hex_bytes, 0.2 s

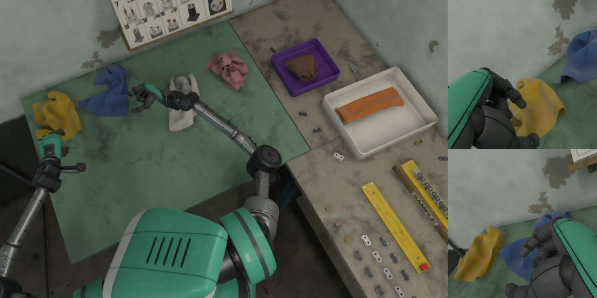R -335 1090 640, -84 42 -34, -40 -7 91, 24, tips 15 20 125, 15 74 125, 6 44 74, -10 40 66, -21 39 59. L -574 1133 511, -12 86 50, 20 51 -84, 23, tips 15 -21 124, 15 -73 126, 6 -44 74, -10 -40 66, -22 -39 59. Base. Camera 2042, 0 92 39, 100 0 0

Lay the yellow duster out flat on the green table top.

800800800800800800C058008008008008008008008008008008008008008008008887B18E58B27CB79FC3C800800800800800800800800800800800800800800800800800800
